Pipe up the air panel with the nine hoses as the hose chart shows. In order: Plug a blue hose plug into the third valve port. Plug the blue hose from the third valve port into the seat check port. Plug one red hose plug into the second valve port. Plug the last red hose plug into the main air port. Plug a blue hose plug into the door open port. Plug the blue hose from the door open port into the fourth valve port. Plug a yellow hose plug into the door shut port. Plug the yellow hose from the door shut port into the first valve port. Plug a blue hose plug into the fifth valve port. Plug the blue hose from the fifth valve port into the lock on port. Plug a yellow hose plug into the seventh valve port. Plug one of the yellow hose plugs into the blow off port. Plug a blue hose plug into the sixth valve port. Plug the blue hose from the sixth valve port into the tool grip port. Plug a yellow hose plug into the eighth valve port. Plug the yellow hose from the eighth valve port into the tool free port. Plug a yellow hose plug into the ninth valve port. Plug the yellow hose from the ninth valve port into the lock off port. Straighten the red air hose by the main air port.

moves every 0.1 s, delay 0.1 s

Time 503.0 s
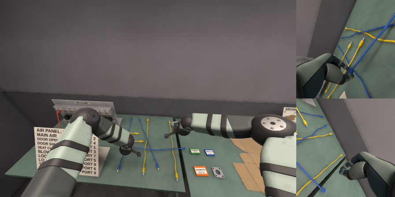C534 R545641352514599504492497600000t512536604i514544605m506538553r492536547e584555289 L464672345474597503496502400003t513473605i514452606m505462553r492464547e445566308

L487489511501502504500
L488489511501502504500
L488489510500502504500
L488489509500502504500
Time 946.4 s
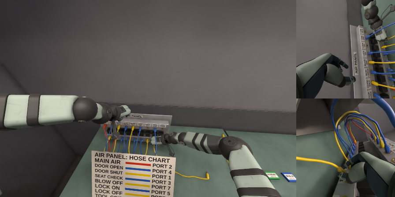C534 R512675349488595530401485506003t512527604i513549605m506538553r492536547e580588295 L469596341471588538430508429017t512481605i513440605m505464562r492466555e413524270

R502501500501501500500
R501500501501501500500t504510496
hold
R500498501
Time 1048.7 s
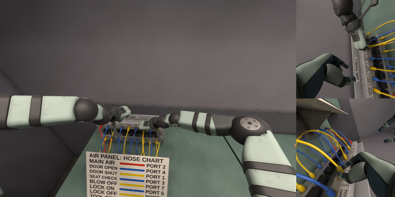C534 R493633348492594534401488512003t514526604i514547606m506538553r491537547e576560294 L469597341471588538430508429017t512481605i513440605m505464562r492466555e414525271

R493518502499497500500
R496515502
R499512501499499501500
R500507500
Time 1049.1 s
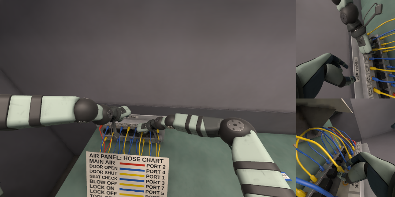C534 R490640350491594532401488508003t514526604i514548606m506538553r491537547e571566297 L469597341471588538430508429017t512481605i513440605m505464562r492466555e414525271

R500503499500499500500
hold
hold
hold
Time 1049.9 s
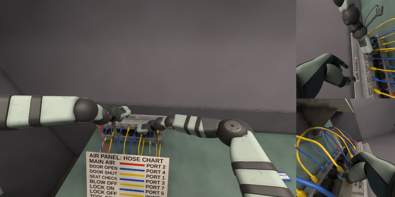C534 R490642350491594532401488507003t514526604i514548606m506538553r491537547e570567297 L469597341471588538430508429017t512481605i513440605m505464562r492466555e413525271

hold
hold
R501499499
R502499501501499500500
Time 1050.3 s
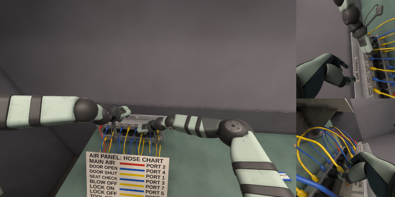C534 R491642350491594532401488507003t514526604i514548606m506538553r491537547e571567297 L469597341471588538430508429017t512481605i513440605m505464562r492466555e413525271

R502499502502498500500
R502499502502498500500
R502499501502498500500
R502499501502497500500
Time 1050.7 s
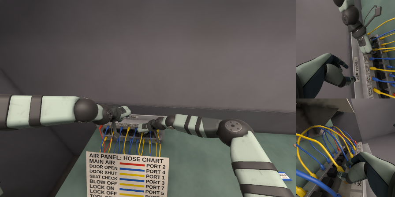C534 R491642351490594534401488504003t514526604i514548606m506538553r491537547e571567297 L469597341471588538430508429017t512481605i513440605m505464562r492466555e413525271

R501498501
R501499501t500512496
R501499501
hold
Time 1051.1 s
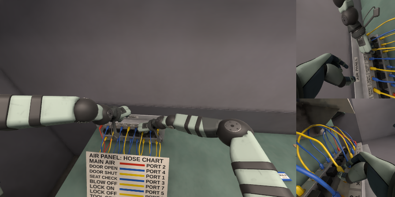C534 R491641352489593535401488502003t514526604i514548606m506538553r491537547e571567297 L469597341471588538430508429017t512481605i513440605m505464562r492466555e413525271

R501499500
R501499500
R501499501
hold
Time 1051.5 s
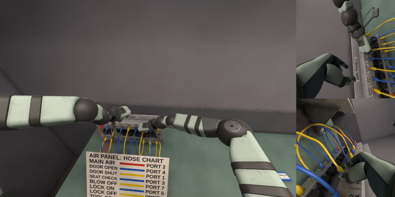C534 R491641353489593535401488502003t513527604i514548606m506538553r491537547e570567297 L469597341471588538430508429017t512481605i513440605m505464562r492466555e413525271

R501499500
hold
hold
hold
hold
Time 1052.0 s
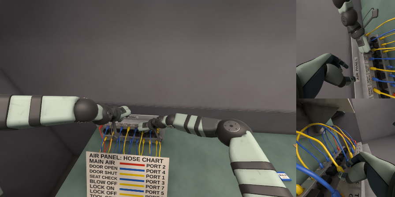C534 R491641353489593534401488502003t513527604i514548606m506538553r491537547e570567297 L469597341471588538430508429017t512481605i513440605m505464562r492466555e413525271

R501499499502500500500
R501498499504500500500
R501498499505500499500
R501497499505500499500
R501497499506500500500e504503499
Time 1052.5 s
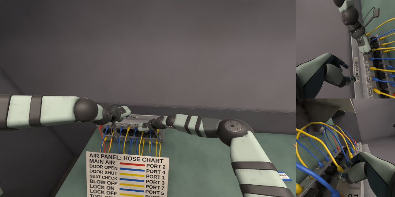C534 R491641353490592538401488502003t514527604i514548606m506538553r491537547e571567297 L469597341471588538430508429017t512481605i513440605m505464562r492466555e413525271

R501498499506500500500
R501498499505500500500
R501497499505500500500
R502498499505500499500
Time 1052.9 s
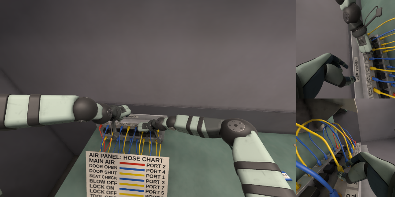C534 R491639353490588546401489501003t514527604i514548606m506538553r491537547e573566297 L469596341471588538430508429017t512481605i513440605m505464562r492466555e413525271

R501498499505500499500t498511497
R501498499506500500500
R501498500505501500500
R501498500503500500500
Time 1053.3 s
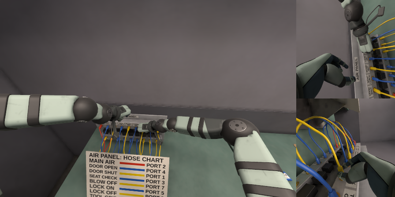C534 R492639353491584553401489500003t514526604i514548606m506538553r491537547e573566296 L469596341471588538430508429017t512481605i513440605m505464562r492466555e414525271

hold
R501499500501500500500
hold
hold
Rt499515495i502485494
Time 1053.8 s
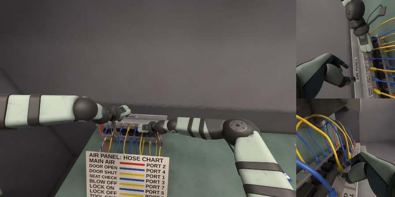C534 R492639353491584554401489500003t514527604i514548606m506538553r491537547e573566297 L469596341471588538430508429017t512481605i513440605m505464562r492466555e413525271

Rt500525490i504476488m500500501r500499501
Rt502532484i506468481
Rt502532483i507468481m499500500
Rt502532483m500500499r500500499
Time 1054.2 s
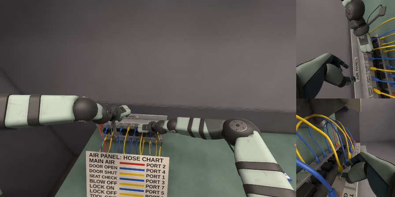C534 R492639353491584554401489500002t514527604i514547606m506538554r491536548e573566297 L469596341471588538430508429017t512481605i513440605m505464562r492466555e413525271

hold
Rt502531484i507467480
R501499501
R501499502
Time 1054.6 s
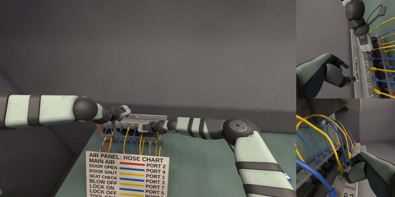C534 R492639353491583554401489500001t514528604i513548606m506538553r491536547e573566297 L469596341471588538430508429017t512481605i513440605m505464562r492466555e413525271

R501499502
R501499503
R502499503
R502499503
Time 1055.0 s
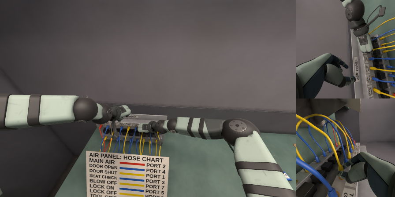C534 R492639354491583554401489500001t514528604i513548606m506538553r491536547e573566297 L469596342471588538430508429017t512481605i513440605m505464562r492466555e413525271

R502499503
R502499504
hold
R502499505
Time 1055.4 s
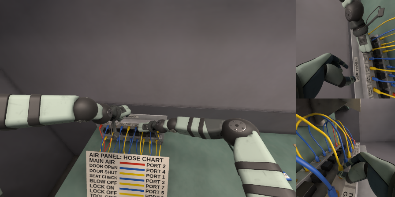C534 R492639355491584554401489500001t514528604i514548606m506538553r491536547e573566297 L469596342471588538430508429017t512481605i513440605m505464562r492466555e414525271

hold
R502499505
R503499506
R503500507
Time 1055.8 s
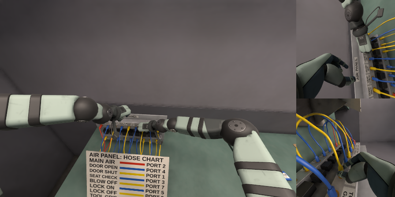C534 R492639355491584554401489499001t515528604i514548606m506538553r491536547e573566297 L469596342471588538430508429017t512481605i513440605m505464562r492466555e414525272

R503500507t500531484
R503499507
R503499508
R504500508
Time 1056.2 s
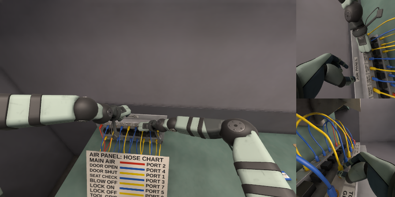C534 R492639356491584554401489499001t515528604i514548606m506538553r491536547e572566298 L469596342471588538430508429017t512481605i513440605m505464562r492466555e414525272

R504500509
hold
R503500508
hold
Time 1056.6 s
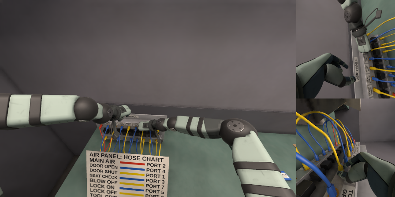C534 R492639357491584554401489499001t514528604i514548606m506538553r491536547e572566298 L469596342471588538430508429017t512481605i513440605m505464562r492466555e414525272

hold
hold
R503500505t499529485i506468481
R503500504t498527487i506470483
R502500503t498525489i505472485
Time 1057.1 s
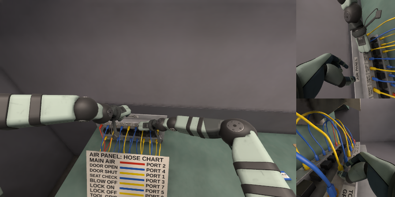C534 R492639357491584554401489499001t514528604i514548606m506538553r491536547e572566298 L469596342471588538430508429017t512481605i513440605m505464562r492466555e414525272

R502500502t498523490i505473486
R502500501t497522490i504474487
R502500500t497522491
R501500499i504475488
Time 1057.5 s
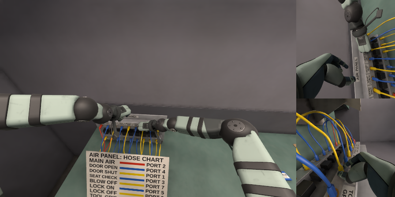C534 R492639356491584554401489500002t513528604i514548606m506538553r491536547e573566297 L469596342471588538430508429017t512481605i513440605m505464562r492466555e414525271

R501499497t498521491
R501500496i504476488
R500500496
R500499495
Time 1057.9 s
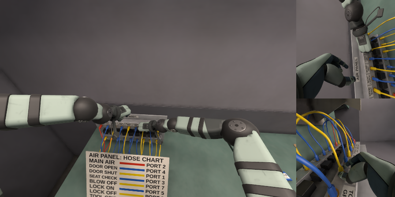C534 R492639355491583555401489500002t512528604i514548606m506538553r491536547e573566296 L469596341471588538430508429017t512481605i513440605m505464562r492466555e413525271

R500499495t501521492
R500499495
hold
hold
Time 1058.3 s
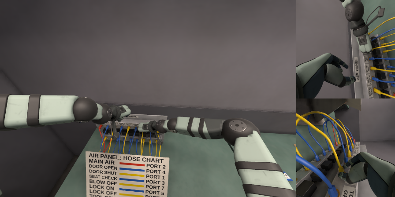C534 R492639354491583555401489501002t510527604i513547606m506538553r491536547e573565296 L469596341471588538430508429017t512481605i513440605m505464562r492466555e413524270

R501499498500500500500t502521492i504477489
hold
hold
hold
Rt501513496i502486495
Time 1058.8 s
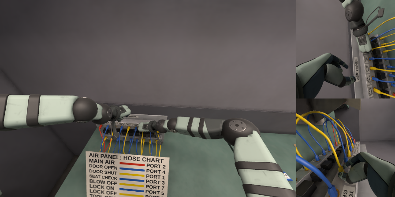C534 R492639355492583555401489501002t511527604i514547606m506538553r491536547e573565296 L469596341471588538430508429017t512481605i513440605m505464562r492466555e413524270

Rt500502499i500497499
Rt500499500i499500500
Ri499500500
Rt500499500i500500499
Rt500499500i500500499
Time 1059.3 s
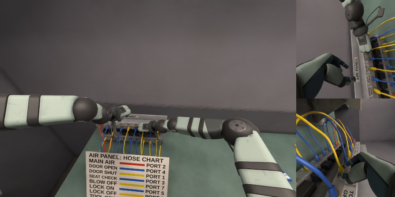C534 R492639355491583555401489501005t511526604i513550607m506538553r491536547e573565296 L469596341471588538430508429017t512481605i513440605m505464562r492466555e413525270

Rt500496500i500504499
Rt501492500i499510499m500500503r500499503
Rt501492500i499512499m500500504r500499504
Rt501495500i499508500m500498505r500500505
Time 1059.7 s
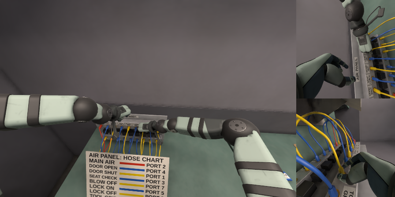C534 R492639355491583555401489501010t511522604i514553605m506538553r491536547e573565296 L469596341471588538430508429017t512481605i513440605m505464562r492466555e413525270

Rt501499500i500503500m500499506r500499505
Rt501501500i500499500m499499505r500499504
Rm499500504r501499503
hold
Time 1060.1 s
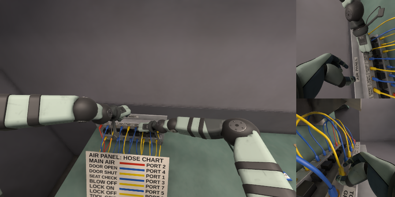C534 R492639355491583555401489501018t512518604i513561605m506536560r491534553e573565296 L469596341471588538430508429017t512481605i513440605m505464562r492466555e413525270

Rr500500501
Rr500500501
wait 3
R500498499
hold
hold
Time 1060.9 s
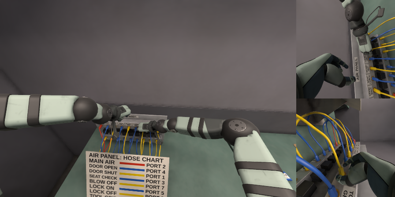C534 R492638355491583555401489501017t512518604i513560605m505536562r492534555e573565296 L469596341471588538430508429017t512481605i513440605m505464562r492466555e413525270

R501499498
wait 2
R500496497
R499493494
R500489492
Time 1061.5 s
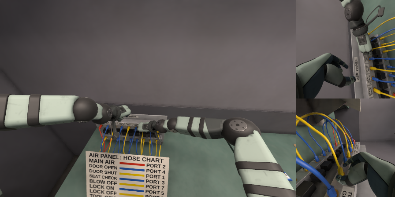C534 R492638354491583555401489501017t512518604i513560605m505536562r492534555e573565296 L469596341471588538430508429017t512481605i513440605m505464562r492466555e413525270

R500485491
R501482491499502500500
R502481491498504500500
R506482491498506500500
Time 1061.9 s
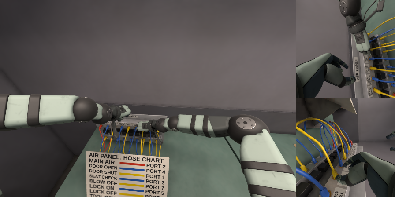C534 R492630351493584554401489503017t512518604i513560605m505536562r492534555e575559294 L469596341471588538430508429017t512481605i513440605m505464562r492466555e413525270

R510483491498508500500
R514484491497509501500
R517485492497509501500
R519487492497508500500e514492492
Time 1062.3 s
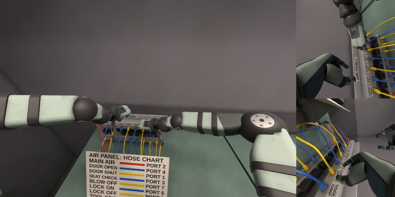C534 R497624347499586551402489516017t512518604i513560605m505536562r492534555e579553291 L469596341471588538430508429017t512481605i513440605m505464562r492466555e413525271

R520487492497508500500
R519486491497509500500
R518486491498509500500
R518486492499509500500
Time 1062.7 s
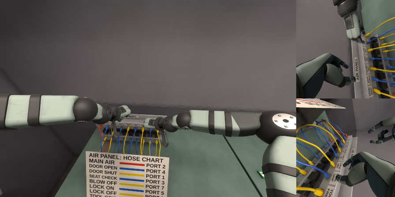C534 R505619344505588547405490529017t512518604i513560605m505536562r492534555e584548287 L469597341471588538430508429017t512481605i513440605m505464562r492466555e413525271

R518487492498509501500
R519487492498509501500
R521488492499509500500
R521488491499509500500
